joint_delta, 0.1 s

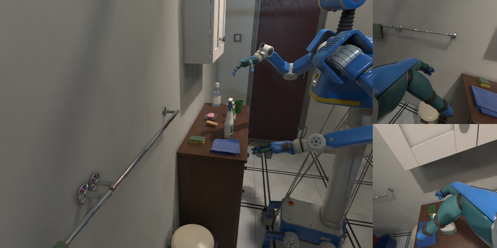R joints 30 48 -18 128 -124 67 -89, 525 -66 438, 3 84 -55, 97 -16 -19, 96, tips 15 -12 123, 21 106 124, 4 106 125. L joints -51 34 5 120 -7 -1 99, 329 381 164, 65 -48 -59, -68 -71 -17, 96, tips 15 12 123, 21 -106 124, 4 -106 125. Torso joints 780. Base. Camera 294 1406 715, 36 -85 -39, -92 -38 -2

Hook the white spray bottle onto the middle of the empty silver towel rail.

R505510471463500473424500 L579607433485521444502500 B500500500
